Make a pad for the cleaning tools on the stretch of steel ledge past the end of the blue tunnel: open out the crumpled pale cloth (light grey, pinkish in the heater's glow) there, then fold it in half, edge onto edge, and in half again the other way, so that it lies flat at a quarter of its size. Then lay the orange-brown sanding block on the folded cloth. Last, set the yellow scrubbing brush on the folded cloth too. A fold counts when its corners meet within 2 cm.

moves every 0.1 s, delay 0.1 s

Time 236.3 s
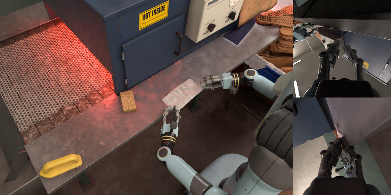C554 R566725438403524501522593472003e670697376 L525719399518495598404480517013e563694285

L498492502498511515500
L499493504498511514500
L500496504499511514500
L500498505499512514500
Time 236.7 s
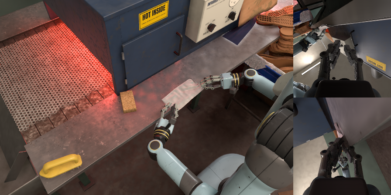C554 R566725438403524501522593472003e670697376 L525715401535503594415460533011e555693287

L500499505499512514503
L501498505499511515503
L501499505498511515503
L501499505498511514495
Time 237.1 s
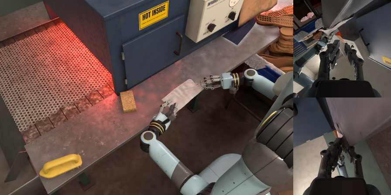C554 R566725438403524501522593472003e670697376 L525715403548514586432443547014e549692292

L500499505499511514500
L500499505499511514500
L500499505498511514500
L500499505498511515500
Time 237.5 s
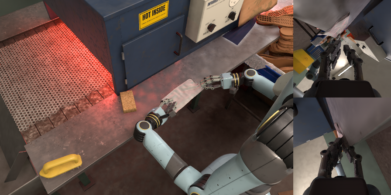C554 R566725438403524501522593472003e670697376 L525715405558527577454432557007e544692299

L500499504499512515500
L500499504499512514503
L500499505498511514503
L500499505498511515503
